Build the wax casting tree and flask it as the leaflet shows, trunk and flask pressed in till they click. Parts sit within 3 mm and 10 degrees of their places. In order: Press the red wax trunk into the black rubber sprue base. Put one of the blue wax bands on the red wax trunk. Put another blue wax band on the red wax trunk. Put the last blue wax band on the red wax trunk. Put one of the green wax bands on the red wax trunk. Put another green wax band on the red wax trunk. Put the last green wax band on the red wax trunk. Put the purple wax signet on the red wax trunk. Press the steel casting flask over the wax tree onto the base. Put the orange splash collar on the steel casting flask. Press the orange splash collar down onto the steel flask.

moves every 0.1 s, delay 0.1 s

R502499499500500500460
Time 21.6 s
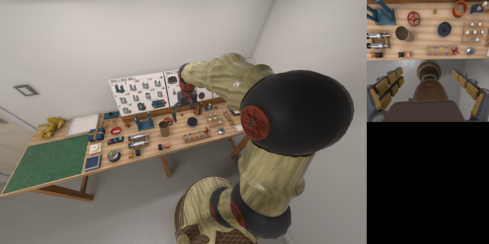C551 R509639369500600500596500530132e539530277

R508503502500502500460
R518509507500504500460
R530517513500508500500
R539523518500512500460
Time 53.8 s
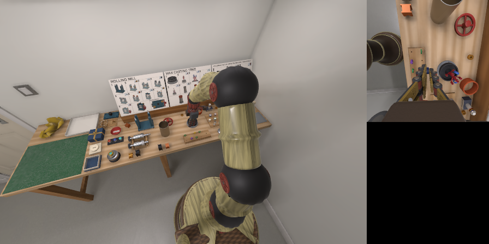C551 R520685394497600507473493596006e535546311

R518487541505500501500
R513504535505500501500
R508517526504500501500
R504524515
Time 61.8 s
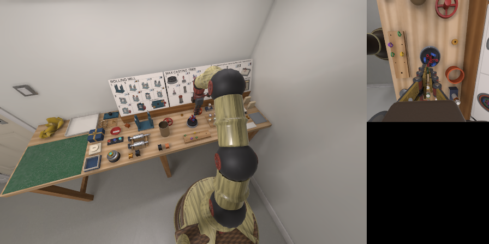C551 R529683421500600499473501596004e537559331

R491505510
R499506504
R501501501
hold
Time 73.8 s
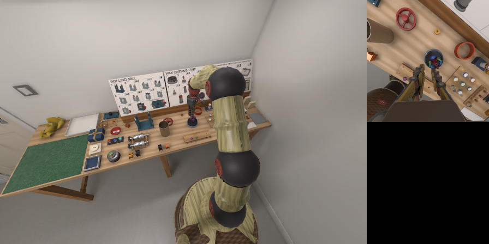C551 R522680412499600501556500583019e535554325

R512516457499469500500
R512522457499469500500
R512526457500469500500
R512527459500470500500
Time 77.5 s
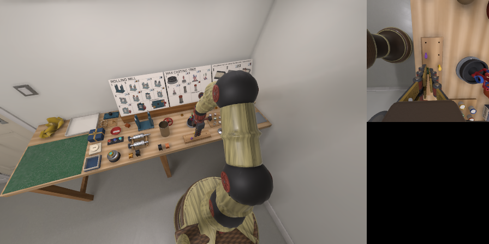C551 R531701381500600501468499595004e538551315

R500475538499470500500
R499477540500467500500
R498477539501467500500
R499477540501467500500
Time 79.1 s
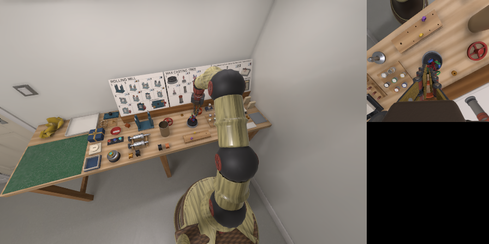C551 R530685420499600499403500524004e538559330

R500508499
R500508499
hold
hold
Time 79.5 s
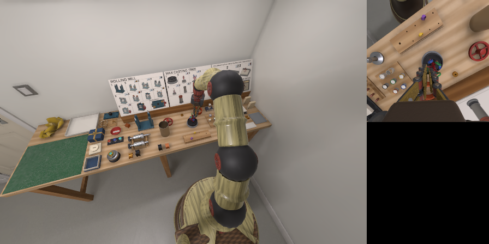C551 R530688420499600499403500524004e538560331

hold
hold
R500500499
R501502499500500500514
R501502499500500500504
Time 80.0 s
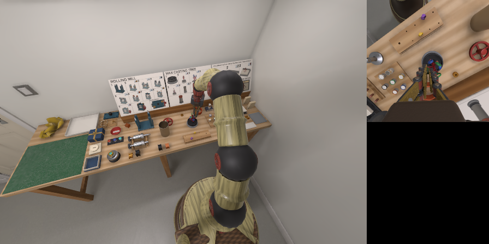C551 R530689420499600499403500524004e538560332

Re498500506
hold
hold
hold
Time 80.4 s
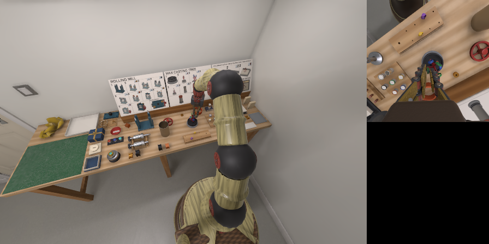C551 R530689420499600499403500524013e538560332

R500496498500500500509
R499486498500501500500
R498476496501503500500
R497473488501510500500
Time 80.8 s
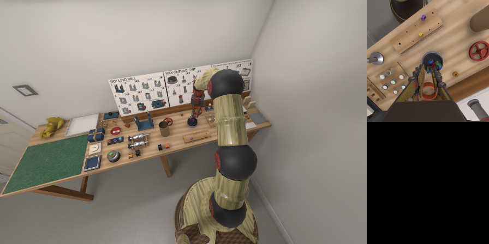C551 R530686419499600499403500525023e538560331

R497478477500518500500
R495492465499525500500
R493506457499529500500
R491518451499530500500
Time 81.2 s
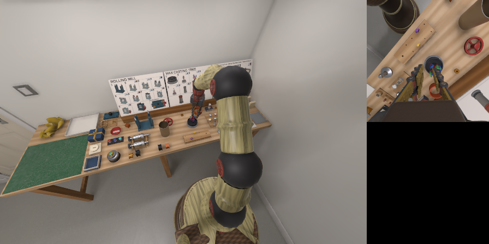C551 R528681409499600500414499551026e538552323

R490522452500530500500
R490525451500531500500
R490526452499531500500
R492525457499529500500
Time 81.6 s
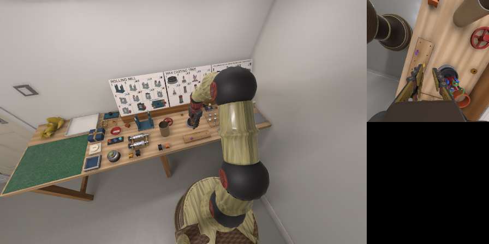C551 R524689392500600501439499579026e536548315

R493524465500526500500
R495522475500518500500
R497518484499509501500
R500510493499503501500
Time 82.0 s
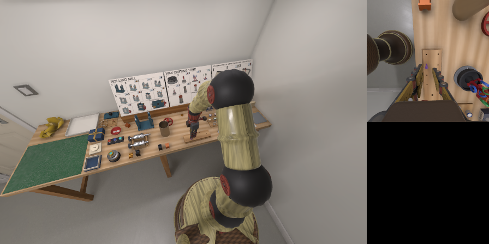C551 R521701377500600501472499596026e534549312

R501503497
hold
hold
hold
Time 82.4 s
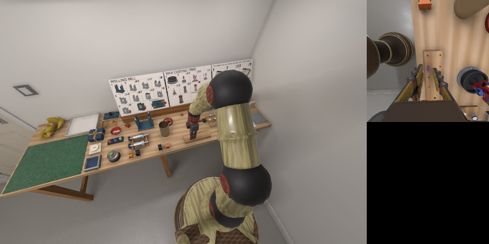C551 R521703376499600500473500596026e533550313

R501507500
R501515500
R501517500
R501512501
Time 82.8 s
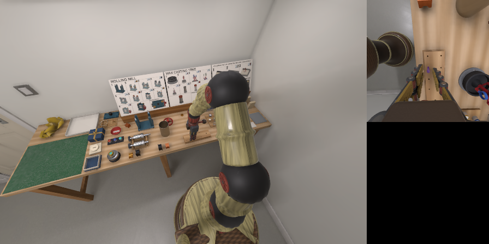C551 R521707376499600499473500596026e533552316

R501506500501500500500
R501501499
hold
R501498499500500500480
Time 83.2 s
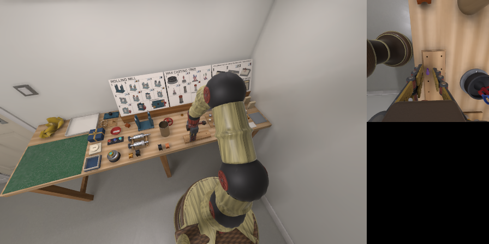C551 R521709376499600500473500596026e533554318

hold
R501499500
hold
hold
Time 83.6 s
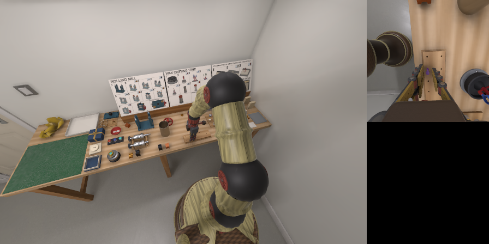C551 R521710377500600500473500596018e533554318

hold
hold
hold
hold
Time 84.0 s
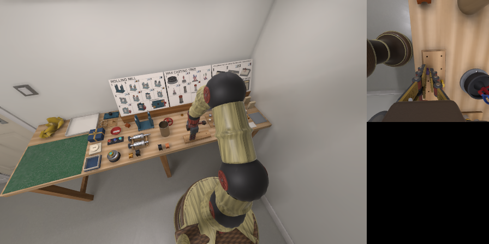C551 R521710377500600500473500596007e533554318

hold
R501487501
R501475504
R501464515
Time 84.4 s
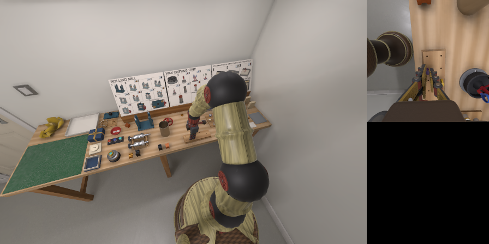C551 R521707377500600500473500596007e533553317

R502462525
R503465537
R505470543
R505473545
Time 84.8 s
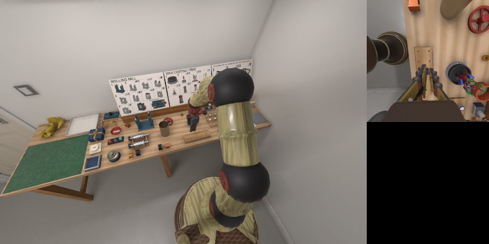C551 R522693389499600500473500596007e534549315

R505473545
R504474545
R504477544
R503483540
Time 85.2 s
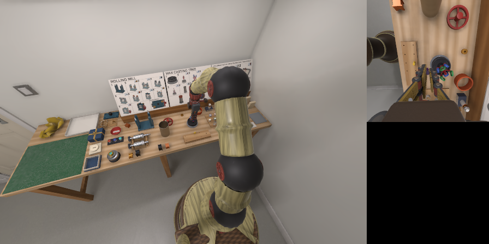C551 R523684405499600499473500596007e535552321

R503489533
R503498523
R503505513
R502505504
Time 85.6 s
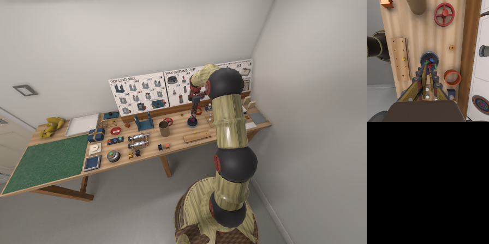C551 R524680419500600499473501596007e536557328

R500501500
R500498499
hold
R500500499
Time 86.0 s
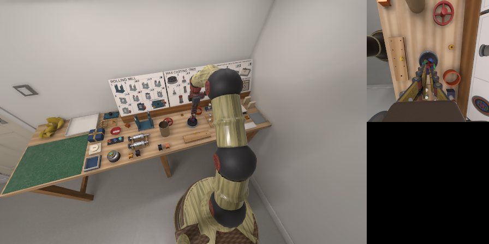C551 R525681420500600500473500596007e536558330

R500504499
R500507500
R501509500
R501507500
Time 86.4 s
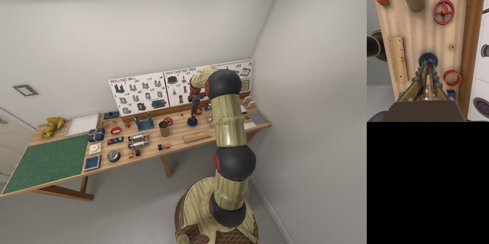C551 R525684421500600500473500596007e535559331

R501504499
hold
hold
hold
hold
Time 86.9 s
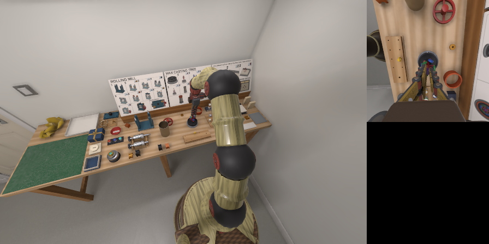C551 R525686421499600500473500596007e535560332

R500499498500499500506
hold
R500499499500500500500
hold
hold
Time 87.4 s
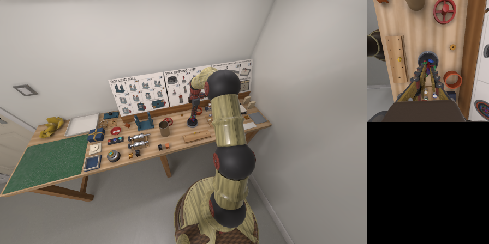C551 R525686421499600500472500596013e535560332

hold
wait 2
R500496498500500500540
R500488498500500500540
R498479498500501500540
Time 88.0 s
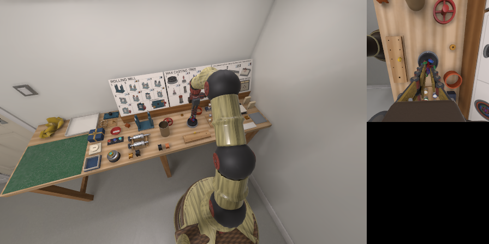C551 R525685420500600500472500596013e535560332

R488476493501506500540
R475480487500513500540
R466487482500522500540
R462492481500529500540
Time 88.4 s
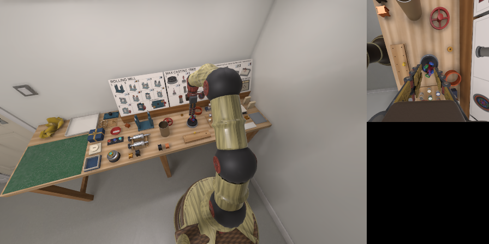C551 R518677417500600500485500599039e533556327

R462495481500533500540
R462494481499535501540
R462495481499535501538
R462496482500535501500
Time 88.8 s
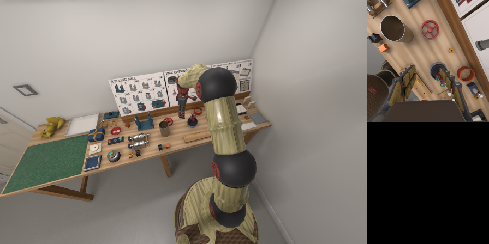C551 R502675410500600500532500595075e528553322

R462498481500535500500
R463499480500535500500
R463500480500535501500
R464501482500534501500
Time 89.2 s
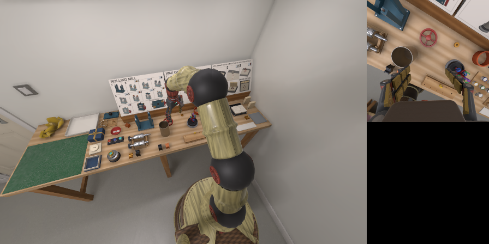C551 R486675403501600501573499568100e521552319

R464502482499531501500
R464505482499527501500
R470508484500518501500
R478510488500510501500
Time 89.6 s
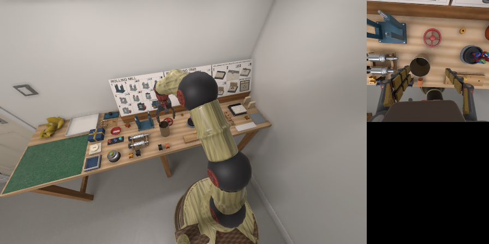C551 R471677396501600501595499532100e514553316

R489506493
R497501497500501501500
hold
hold
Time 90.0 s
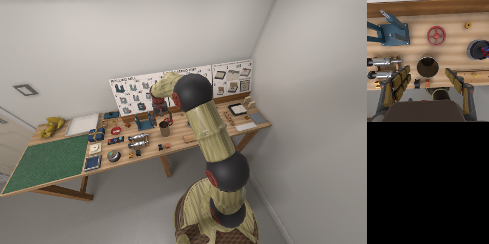C551 R467680393500600501596499527100e511554316

hold
hold
R500507500
R500517501
R501525500
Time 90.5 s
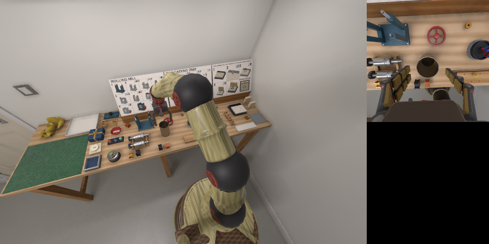C551 R466681394500600501596500527100e511554317

R501525500
R501520499
R501514498
R501506498
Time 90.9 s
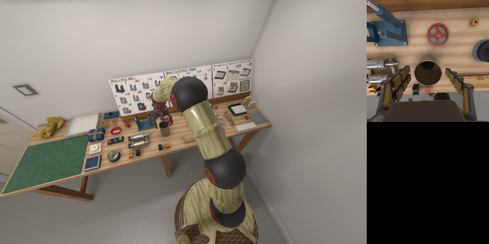C551 R466691394500600500596500527100e509559320

hold
hold
R501498500500500500462
hold
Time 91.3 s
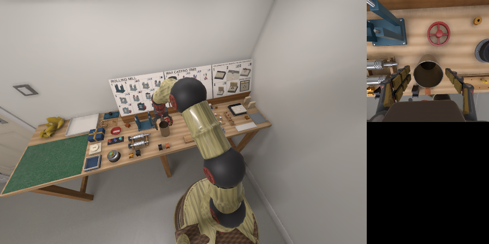C551 R466693393500600501596500527100e508560321

R501499499
R502499499
hold
hold
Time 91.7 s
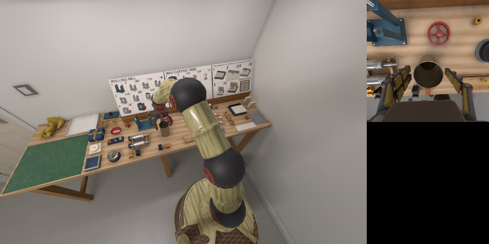C551 R466694393500600501596500527097e508560321

hold
hold
hold
hold
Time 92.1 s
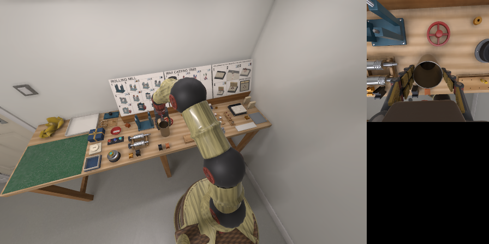C551 R466694394500600501596500527075e508560321

hold
hold
hold
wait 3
R501485499
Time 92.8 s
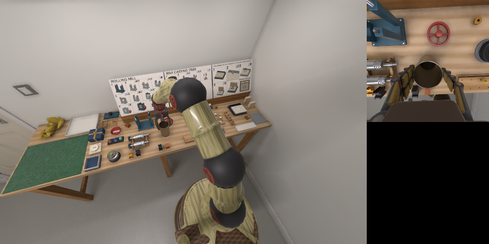C551 R466694394500600501596500527075e508560321

R501469500
R500449501
R502438500
R506433500
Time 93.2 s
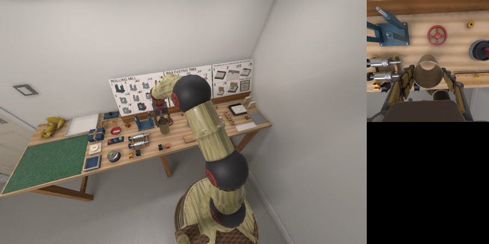C551 R466681393500600501596500527075e511555317

R513435503
R526446510
R538457518
R549473524
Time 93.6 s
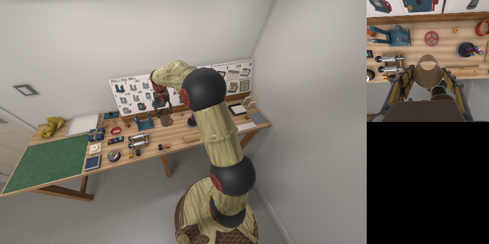C551 R471659395500600501596500527075e517547311

R555484526
R558493526
R558495527
R558496526
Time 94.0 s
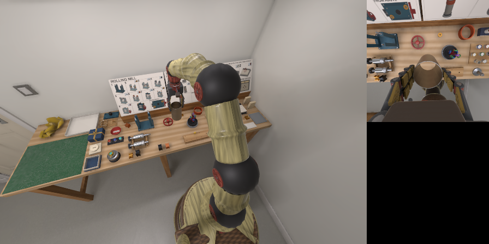C551 R494652406499600500596501527075e525546312

R557497524
R553498521
R547500519
R536503515
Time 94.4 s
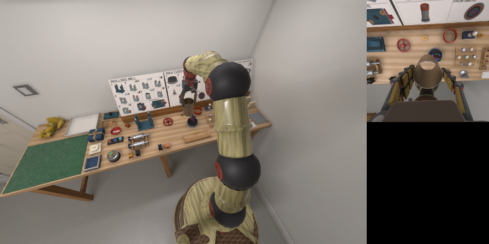C551 R516652416499600500596501527075e533547317

R525506511
R512503505
hold
R500497498
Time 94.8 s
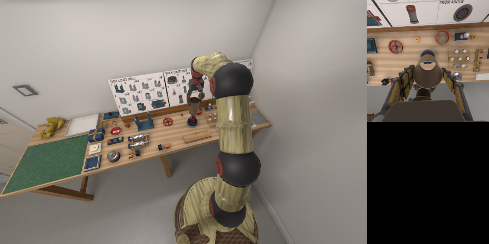C551 R525655420500600500596500527075e537550321

hold
hold
hold
hold
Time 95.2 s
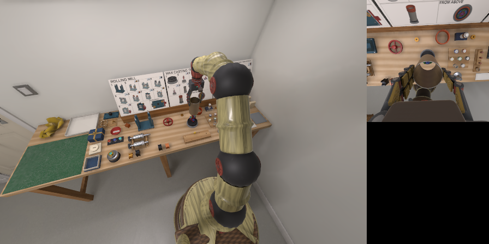C551 R525655420500600501596500527075e537550321

R499497499
hold
hold
hold
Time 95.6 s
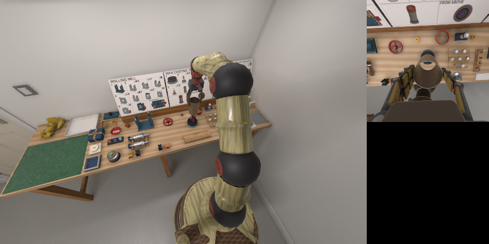C551 R525655420500600501596500527075e537550321

R501510498
R501523498
R500536498
R500538500
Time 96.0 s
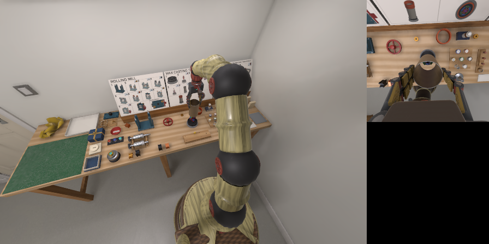C551 R525660420500600501596500527075e537551323

R500539499
R500535499
R501529498
R501521498
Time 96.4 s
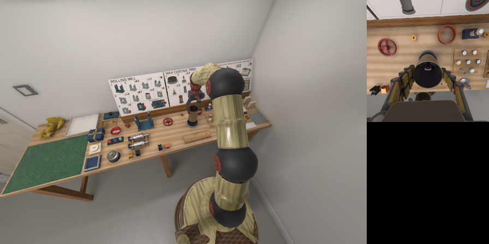C551 R525678420500600500596500527075e536557328

R501510498
R501502498
R501497499
hold
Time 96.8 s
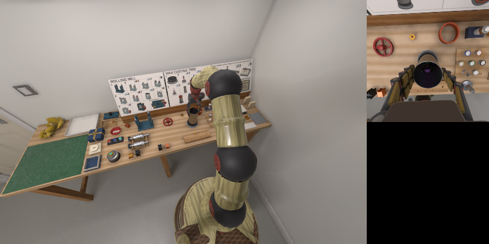C551 R525683420500600501596500527075e536559330

R500498499
R499499500
R498500500500499500500
R499500500500494500500
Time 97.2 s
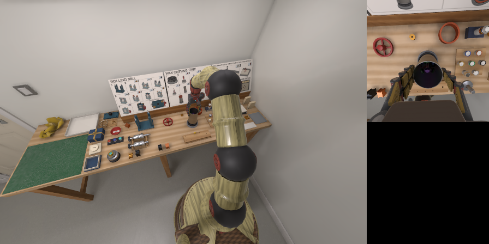C551 R525684420500600501596500527075e536559330

R500500499500489500500
R500500498500487500500
R500500498501487500500
R500500499501486500500
